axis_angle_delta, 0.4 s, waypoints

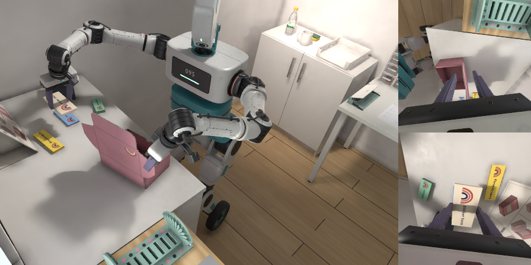R 520 -387 126, -1 -27 -96, 100 -8 1, 71. L 559 191 220, -5 -42 -91, 99 9 -9, 50. Base. Camera 1056 666 973, -63 -40 -67, -61 79 10

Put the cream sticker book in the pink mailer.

right position: -2.5 14.8 0.5; rotation: 0.12 0.05 0.99 6.4; gripper: 6.1
left position: 0.0 0.1 -0.1
base: 0.0 0.0 0.0
